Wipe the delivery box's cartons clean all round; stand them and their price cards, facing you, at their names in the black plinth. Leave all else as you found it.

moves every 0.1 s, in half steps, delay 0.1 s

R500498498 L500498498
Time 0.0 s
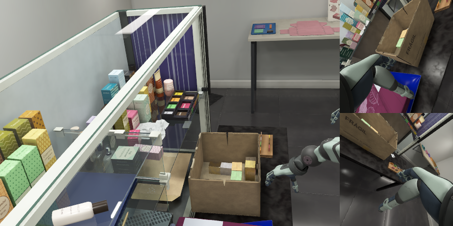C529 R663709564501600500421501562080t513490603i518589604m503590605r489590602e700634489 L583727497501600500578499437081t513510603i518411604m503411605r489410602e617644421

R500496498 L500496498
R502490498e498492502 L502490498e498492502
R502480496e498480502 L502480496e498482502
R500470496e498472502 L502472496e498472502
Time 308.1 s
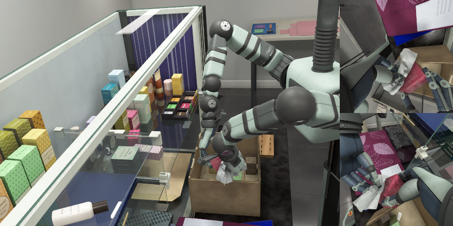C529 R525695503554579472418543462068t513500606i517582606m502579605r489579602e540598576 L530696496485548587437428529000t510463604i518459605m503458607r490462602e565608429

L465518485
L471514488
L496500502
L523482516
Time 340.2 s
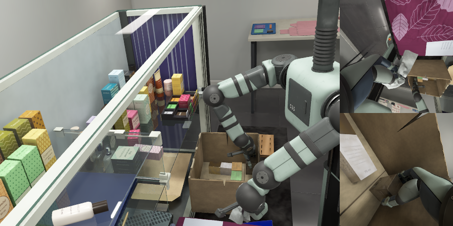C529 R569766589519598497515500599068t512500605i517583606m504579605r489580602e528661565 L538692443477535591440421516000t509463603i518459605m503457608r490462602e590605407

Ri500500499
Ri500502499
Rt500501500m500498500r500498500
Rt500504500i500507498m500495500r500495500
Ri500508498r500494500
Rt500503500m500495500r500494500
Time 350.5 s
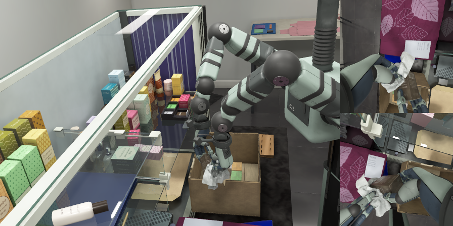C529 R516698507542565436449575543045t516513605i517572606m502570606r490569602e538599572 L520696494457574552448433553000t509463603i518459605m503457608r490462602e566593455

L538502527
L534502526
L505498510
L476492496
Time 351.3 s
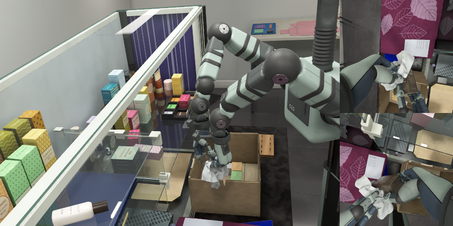C529 R516697507542564436449575542045t516513605i517572606m502570606r490569602e538599572 L518693496457574552449433553000t509463603i518459605m503457608r490462602e567592455

R512496495495474512500 L523476482511504487500
R517492491492452523500 L525488482518510475500
R519492487490442529500 L525494480524512470500
R519492487488440529500 L523494482528512470500
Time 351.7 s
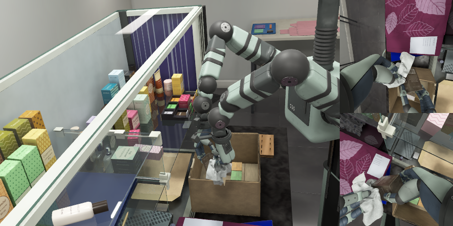C529 R519696506550568447429568519045t516513605i517572606m502570606r490569602e540597572 L523689492472573563441435549000t509463603i518459605m503457608r490462602e568592446

R521492488488438529500 L512498497530516474500
R521490488488440529500 L501504510530516478500
R521490488488440529500 L493504509533516482500
R521492490490444527500 L490500503533516486500
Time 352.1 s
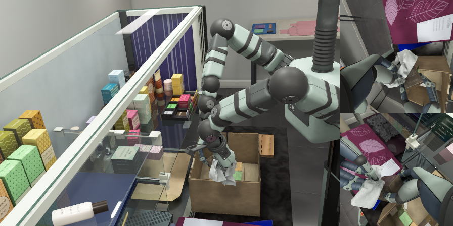C529 R524695503555576466416550477045t516513605i517572606m502570606r490569602e541596572 L524689493493558581435436541000t509463603i518459605m503457608r490462602e564601439

R514494495493466517500 L494500498520510493500
L500500498506504498500
hold
R502498502500500500500
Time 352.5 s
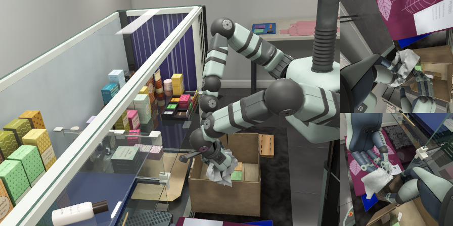C529 R525695503554579472418543463045t516513605i517572606m502570606r490569602e541595573 L523689493500551586434435538000t509463603i518459605m503457608r490462602e563605437

hold
hold
hold
hold
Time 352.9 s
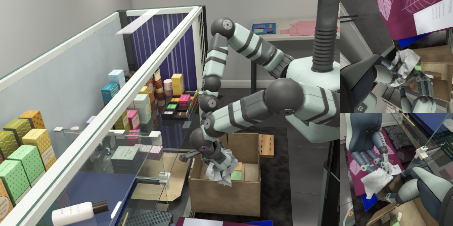C529 R525695503554579472418543463045t516513605i517572606m502570606r490569602e541595572 L523689493500551586434435538000t509463603i518459605m503457608r490462602e563605437

hold
hold
L502500504
L502502506
L503504508
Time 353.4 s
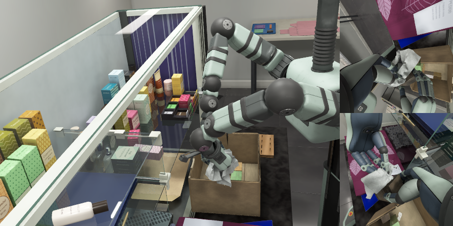C529 R525695503554579472418543463045t516513605i517572606m502570606r490569602e541595572 L523689493500551586434435538000t509463603i518459605m503457608r490462602e562605437

L503504510
L503504510
L503504510500500502500
L503504510
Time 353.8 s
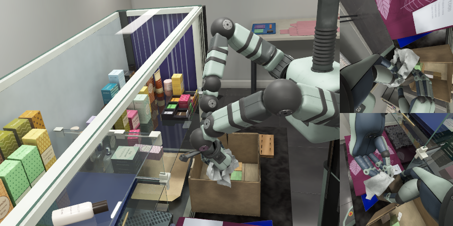C529 R525695503554579472418543463045t516513605i517572606m502570606r490569602e541595572 L523690495499551586434435538000t509463603i518459605m503457608r490462602e562606438

L503504510
R502498500 L502498500
hold
hold
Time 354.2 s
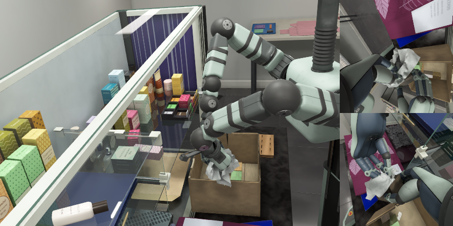C529 R525695503554579472418543463045t515513605i517572606m502570606r490569602e541595573 L523690496499551586435435538000t509463603i518459605m503457608r490462602e562606438

L504500500
hold
hold
Rt501531491i500488499m502481496r500496500
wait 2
